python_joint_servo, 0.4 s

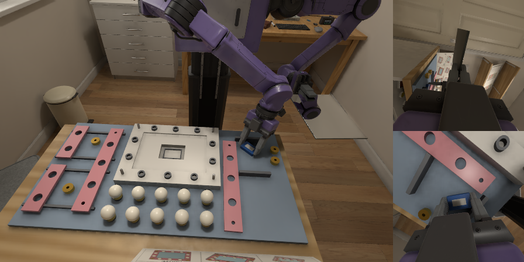R joints 100 -21 50 69 -55 -79 156, 461 103 856, 21 -23 -95, -75 -67 0, 53. L joints 21 96 76 138 126 -108 -98, 309 342 958, 100 3 9, -9 0 100, 8. Torso joints 791. Base. Camera 942 -109 1398, -71 3 -70, 2 100 3
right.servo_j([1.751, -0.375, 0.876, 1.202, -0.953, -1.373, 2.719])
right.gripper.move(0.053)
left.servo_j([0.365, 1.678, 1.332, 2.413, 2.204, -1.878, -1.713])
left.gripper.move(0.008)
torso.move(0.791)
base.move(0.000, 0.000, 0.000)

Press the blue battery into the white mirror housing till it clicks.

right.servo_j([1.919, -0.175, 0.912, 1.496, -1.009, -1.315, 2.623])
right.gripper.move(0.045)
left.servo_j([0.366, 1.670, 1.332, 2.408, 2.204, -1.892, -1.710])
left.gripper.move(0.000)
